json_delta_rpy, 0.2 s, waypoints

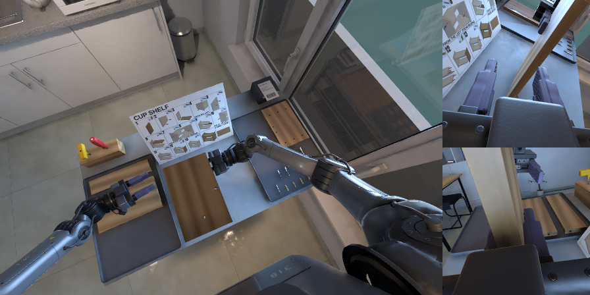R 398 10 207, 3 100 2, 100 -3 2, 20. L 430 191 215, 17 -95 -25, -96 -22 18, 47. Base. Camera 209 -21 960, 30 -13 -94, -40 -92 0

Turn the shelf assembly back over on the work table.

{"right": {"position": {"x": 0.6, "y": 0.4, "z": 0.0}, "rotation": {"roll": -0.2, "pitch": 0.3, "yaw": -0.1}, "grip": 0.00}, "left": {"position": {"x": -9.7, "y": -13.6, "z": -1.2}, "rotation": {"roll": -5.2, "pitch": -5.0, "yaw": -4.8}}, "base": {"forward": 0.0, "left": -0.1, "turn_left": 0.0}}
